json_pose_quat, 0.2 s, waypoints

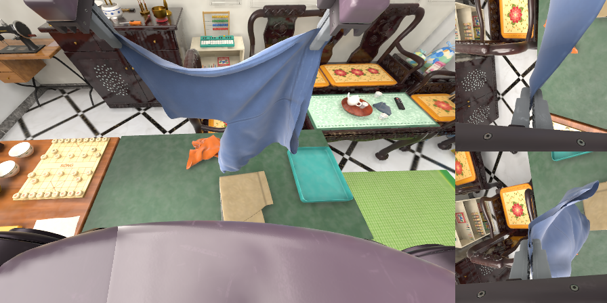R 491 -168 1470, 47 0 -88, -88 1 -47, 3. L 487 256 1468, 47 0 -88, -88 0 -47, 4. Base. Head 2 58. Camera 125 3 1612, 53 2 -85, 4 -100 0
{"right": {"position": [0.491, -0.168, 1.470], "rotation": [0.171, -0.684, 0.688, -0.171], "gripper": 0.003}, "left": {"position": [0.487, 0.256, 1.468], "rotation": [0.168, -0.686, 0.687, -0.171], "gripper": 0.004}, "base": [0.000, 0.000, 0.000], "head": [0.036, 1.005]}

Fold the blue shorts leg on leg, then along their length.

{"right": {"position": [0.490, -0.168, 1.470], "rotation": [0.171, -0.685, 0.688, -0.171], "gripper": 0.000}, "left": {"position": [0.486, 0.255, 1.469], "gripper": 0.006}, "head": [0.058, 1.005]}
